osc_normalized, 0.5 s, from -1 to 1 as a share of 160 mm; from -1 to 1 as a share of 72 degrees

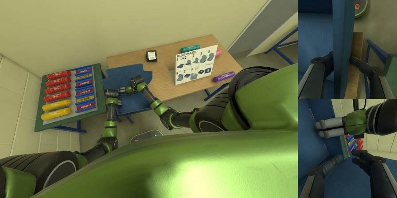R 535 100 130, 20 86 -47, 10 46 88, 21, tips 0 -20 146, 12 18 146, -12 18 146. L 472 156 23, -2 -22 -98, 8 97 -22, 7, tips 0 11 141, 12 -13 144, -12 -13 145. Base. Camera 90 -17 892, 39 -12 -91, -30 -95 0

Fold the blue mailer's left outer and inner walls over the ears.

[0.017, 0.242, -0.009, 0.000, 0.000, 0.000, 0.67, 0.000, 0.000, 0.000, 0.000, 0.000, 0.000, 0.000, 0.000, 0.000, 0.000, 0.002, -0.001, 0.000, 0.000, 0.000, 1.00, 0.000, -0.022, -0.002, 0.000, 0.017, 0.003, 0.000, 0.018, -0.003, 0.000, 0.000, 0.000]
